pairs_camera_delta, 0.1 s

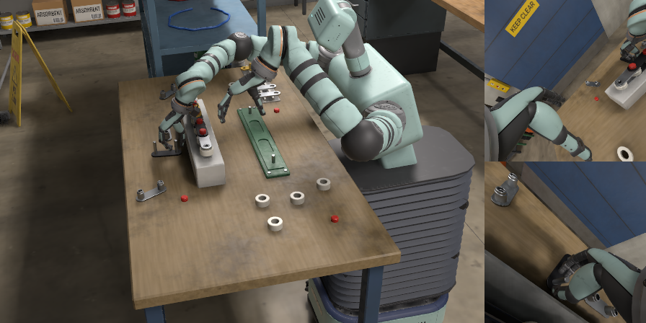R -201 -50 1801, 23 82 53, -97 24 6, 21, tips 13 24 104, 20 58 105, 5 57 105. L 1 -114 1439, 5 84 53, 98 -14 14, 81, tips 13 10 103, 18 -89 104, 3 -90 105. Base. Camera 936, -4 -85 -53

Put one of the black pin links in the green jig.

R: position x=+0 y=+7 z=+4 grip=-10 thumb thumb_x=+1 thumb_y=+8 thumb_z=-2 index index_x=+0 index_y=-3 index_z=-1 middle middle_x=+0 middle_y=-3 middle_z=-1 | L: position x=+0 y=+0 z=+0 rotation rx=-0.1 ry=+0.0 rz=+0.1
